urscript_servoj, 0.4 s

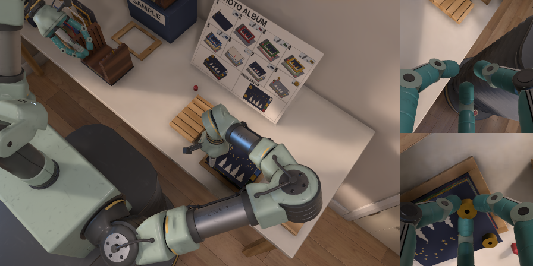R joints 115 38 -123 126 -105 77 -154, 398 -178 865, 0 0 -100, 84 54 0, 15, tips 0 -15 146, 14 9 146, -14 7 146. L joints 151 0 122 124 16 111 128, 329 278 1080, 17 -73 -67, -38 -67 63, 19, tips 0 18 147, 15 -9 147, -15 -9 147. Torso joints 279. Base. Camera 84 -362 1802, 33 26 -91, 65 -76 2
servoj([2.0091, 0.6655, -2.1549, 2.1907, -1.8316, 1.3409, -2.6854]) # right
rq_move(227) # right
set_thumb([0.000, -0.015, 0.146]) # right
set_index([0.014, 0.009, 0.146]) # right
set_middle([-0.014, 0.007, 0.146]) # right
servoj([2.6393, -0.0053, 2.1367, 2.1651, 0.2792, 1.9404, 2.2351]) # left
rq_move(220) # left
set_thumb([0.000, 0.018, 0.147]) # left
set_index([0.015, -0.009, 0.147]) # left
set_middle([-0.015, -0.009, 0.147]) # left
set_torso([0.279])
set_base([0.000, 0.000, 0.0000])

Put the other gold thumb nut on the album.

servoj([2.0071, 0.6671, -2.1569, 2.1892, -1.8339, 1.3395, -2.6869]) # right
rq_move(254) # right
set_thumb([0.001, -0.006, 0.142]) # right
set_index([-0.001, 0.001, 0.138]) # right
set_middle([-0.002, 0.002, 0.140]) # right
set_index([0.016, -0.009, 0.147]) # left
set_middle([-0.016, -0.009, 0.147]) # left
set_base([0.000, 0.000, 0.0003])
